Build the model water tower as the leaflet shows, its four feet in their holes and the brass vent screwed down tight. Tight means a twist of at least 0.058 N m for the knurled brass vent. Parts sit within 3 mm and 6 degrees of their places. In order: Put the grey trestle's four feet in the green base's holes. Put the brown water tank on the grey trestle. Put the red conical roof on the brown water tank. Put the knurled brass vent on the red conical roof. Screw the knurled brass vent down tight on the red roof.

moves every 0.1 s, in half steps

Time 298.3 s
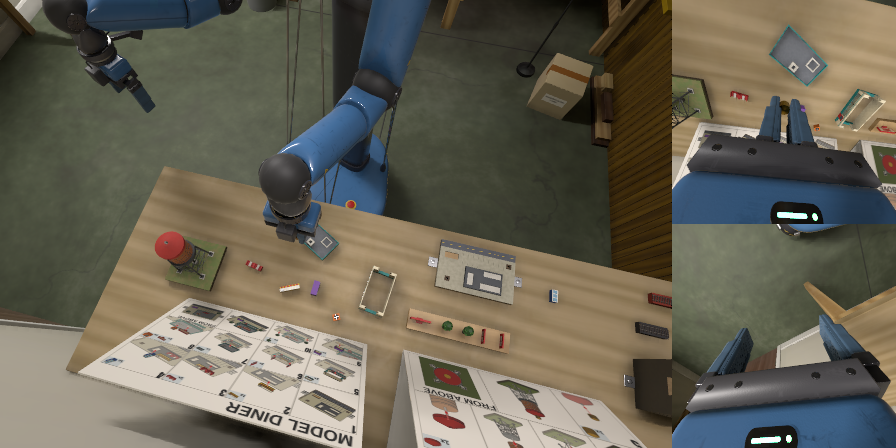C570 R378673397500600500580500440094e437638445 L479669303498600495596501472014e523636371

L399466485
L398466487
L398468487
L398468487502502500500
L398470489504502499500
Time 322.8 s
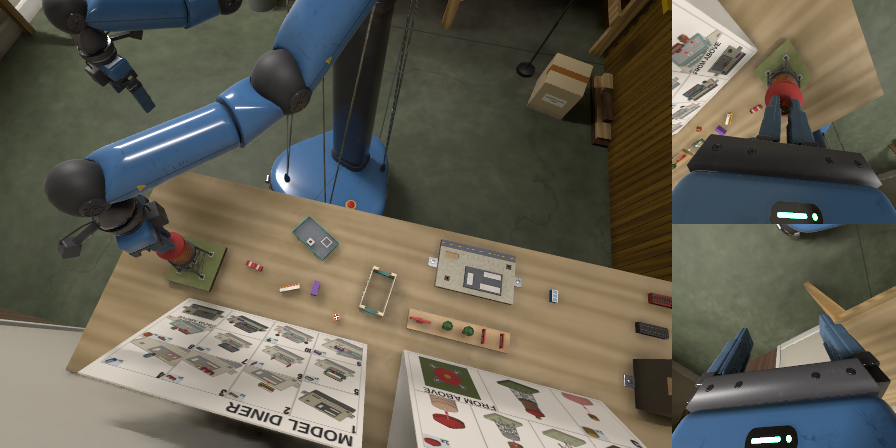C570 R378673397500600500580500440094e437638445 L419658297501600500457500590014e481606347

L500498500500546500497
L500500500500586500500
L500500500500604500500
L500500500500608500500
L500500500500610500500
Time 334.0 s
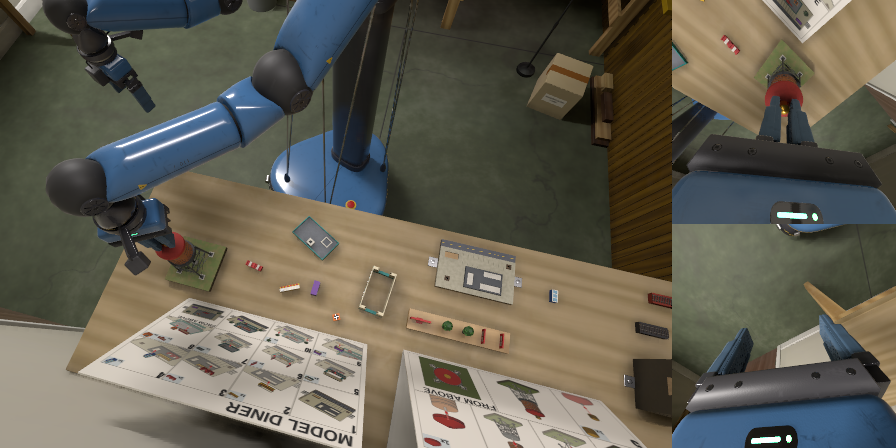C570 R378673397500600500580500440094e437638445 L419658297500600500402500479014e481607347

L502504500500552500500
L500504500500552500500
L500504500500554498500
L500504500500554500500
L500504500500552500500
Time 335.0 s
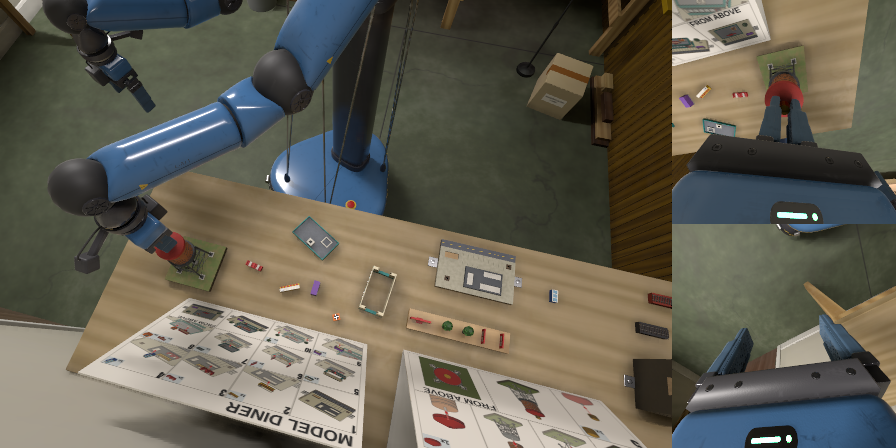C570 R378673397500600500580500440094e437638445 L419659297500600499421501562014e481607347

hold
L500502500502502500526
hold
hold
hold
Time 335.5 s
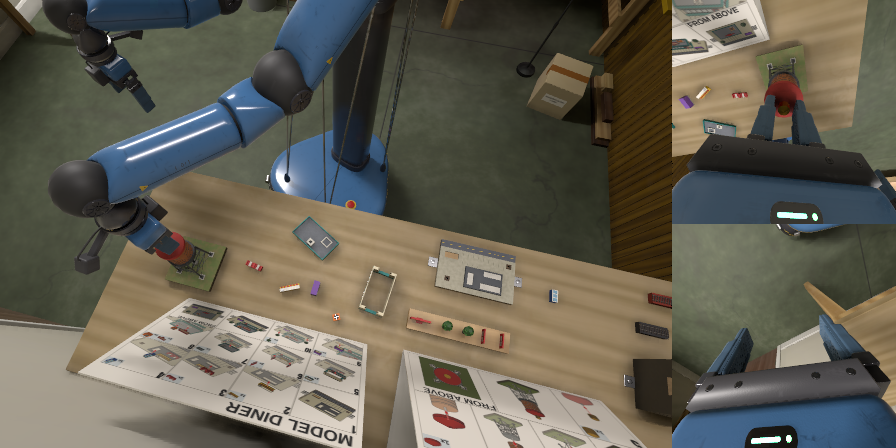C570 R378673397500600500580500440094e437638445 L419659297500600500422500563034e481607347

hold
hold
hold
L500490500
L500478500
L500466500498494500500
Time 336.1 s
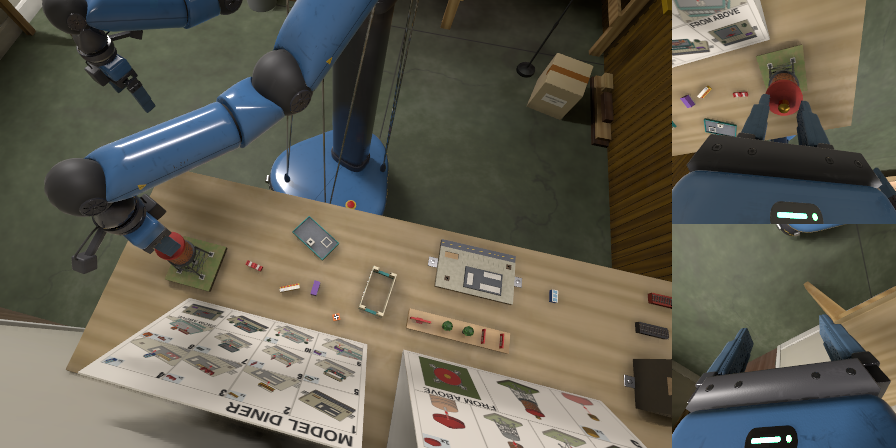C570 R378673397500600500580500440094e437638445 L419657297500600500422500563040e481607347

L500458500500486500500
L500450500500480500500
L502448500500476500500
L502460500500480500500
L500474500500486500500
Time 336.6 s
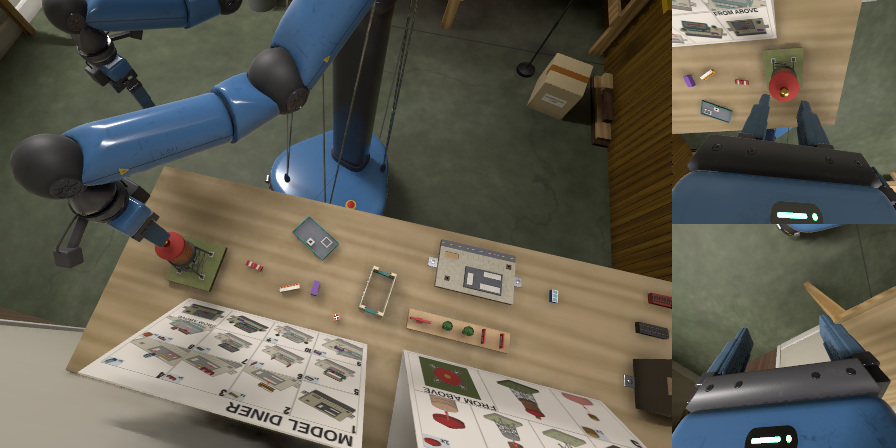C570 R378673397500600500580500440094e437638445 L419644297500600500412500548040e480605346

L500486500
hold
hold
hold
hold
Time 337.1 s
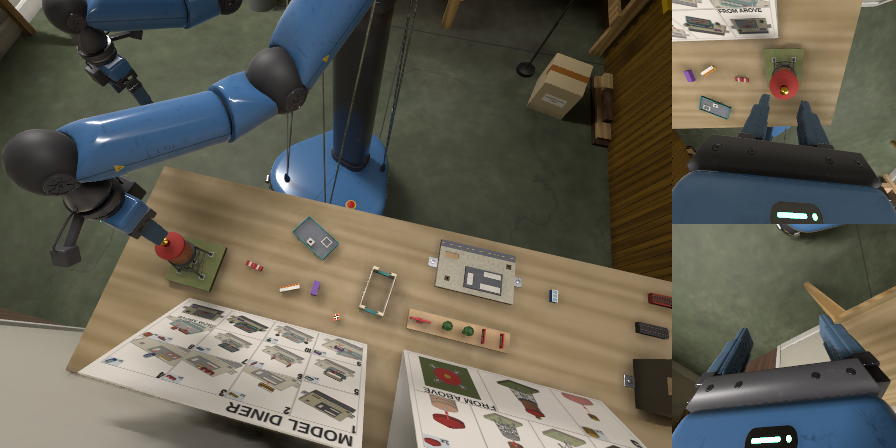C570 R378673397500600500580500440094e437638445 L419643297500600500411500545040e480604346

hold
hold
hold
hold
hold
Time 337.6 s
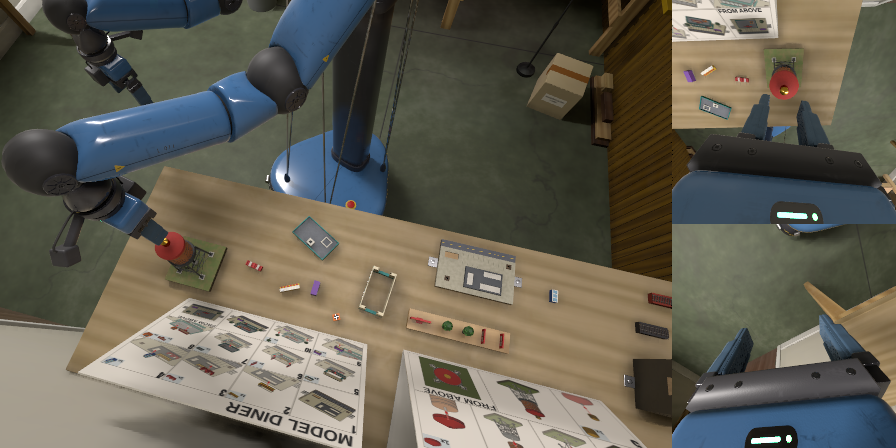C570 R378673397500600500580500440094e437638445 L419643297500600500411500545040e480604346

done
